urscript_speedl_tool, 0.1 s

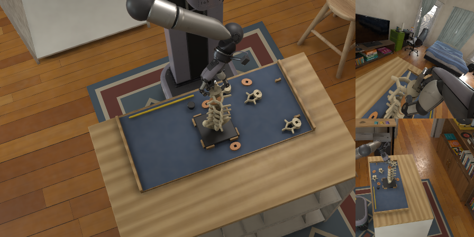R 22 1391 751, 18 88 -44, -93 -1 -38, 24, tips 13 15 91, 13 64 92, 5 38 53, -8 37 46. Base. Camera 2475, -7 90 43, 100 7 0

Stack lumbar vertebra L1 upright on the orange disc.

speedl(in_tool([-0.031, -0.001, 0.065, 0.00, 0.00, 0.00]), a=5)
rq_move(228)
set_thumb([0.000, 0.000, 0.000])
set_index([0.000, 0.000, 0.000])
set_middle([0.000, 0.000, 0.000])
set_ring([0.000, 0.000, 0.000])
set_base([0.000, 0.000, 0.00])
